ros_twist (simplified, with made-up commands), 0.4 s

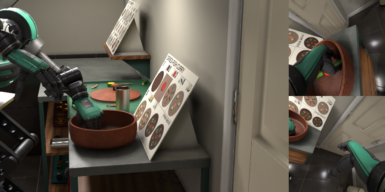R 340 -400 247, 1 0 -100, 100 0 1, 96, tips 15 -12 123, 21 106 124, 4 106 125, -13 107 122, -28 104 102. L 415 -124 24, 5 4 -100, -70 71 0, 11, tips 15 -29 124, 15 -63 125, 7 -46 64, -10 -42 56, -22 -41 52. Base. Camera 736 -1566 582, -9 96 -27, 100 9 0

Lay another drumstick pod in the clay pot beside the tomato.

right_twist: {linear: {x: 0.000, y: 0.000, z: 0.000}, angular: {x: 0.00, y: 0.00, z: 0.00}}
right_gripper: {position: 0.096}
right_thumb: {thumb_x: 0.000, thumb_y: 0.000, thumb_z: 0.000}
right_index: {index_x: 0.000, index_y: 0.000, index_z: 0.000}
right_middle: {middle_x: 0.000, middle_y: 0.000, middle_z: 0.000}
right_ring: {ring_x: 0.000, ring_y: 0.000, ring_z: 0.000}
right_little: {little_x: 0.000, little_y: 0.000, little_z: 0.000}
left_twist: {linear: {x: 0.000, y: 0.000, z: 0.031}, angular: {x: 0.00, y: 0.00, z: 0.00}}
left_gripper: {position: 0.017}
left_thumb: {thumb_x: 0.000, thumb_y: 0.002, thumb_z: 0.000}
left_index: {index_x: 0.001, index_y: -0.003, index_z: -0.001}
left_middle: {middle_x: 0.000, middle_y: 0.006, middle_z: 0.018}
left_ring: {ring_x: 0.000, ring_y: 0.005, ring_z: 0.021}
left_little: {little_x: 0.002, little_y: 0.005, little_z: 0.012}
cmd_vel: {linear: {x: 0.000, y: 0.000}, angular: {z: 0.000}}
